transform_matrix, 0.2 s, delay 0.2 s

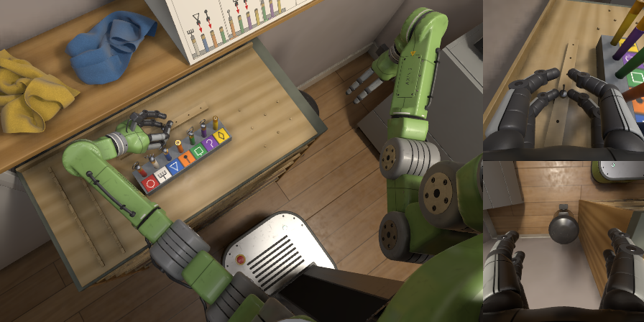R 389 -470 75, 0 0 -100, 0 100 0, 126, tips 18 -74 147, 18 74 147, -18 74 147, -18 -74 147. L 623 127 50, 14 -81 -57, -98 -17 0, 11, tips 18 13 146, 18 -13 147, -18 -14 147, -18 14 147. Base. Camera 252 188 894, 18 -21 -96, -56 -82 8
right matrix: -1.000 0.000 -0.002 0.389 0.000 1.000 0.000 -0.470 0.002 0.000 -1.000 0.075; gripper: 0.126; thumb: 0.018 -0.074 0.147; index: 0.018 0.074 0.147; middle: -0.018 0.074 0.147; ring: -0.018 -0.074 0.147
left matrix: 0.101 -0.985 0.141 0.623 -0.563 -0.173 -0.808 0.127 0.821 0.002 -0.572 0.050; gripper: 0.011; thumb: 0.018 0.013 0.146; index: 0.018 -0.013 0.147; middle: -0.018 -0.014 0.147; ring: -0.018 0.014 0.147
base: 0.000 0.000 0.000

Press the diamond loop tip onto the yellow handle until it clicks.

right matrix: -1.000 0.000 -0.002 0.389 0.000 1.000 0.000 -0.471 0.002 0.000 -1.000 0.075
left gripper: 0.000; thumb: 0.018 0.006 0.146; index: 0.018 -0.005 0.147; middle: -0.018 -0.012 0.146; ring: -0.018 0.013 0.147
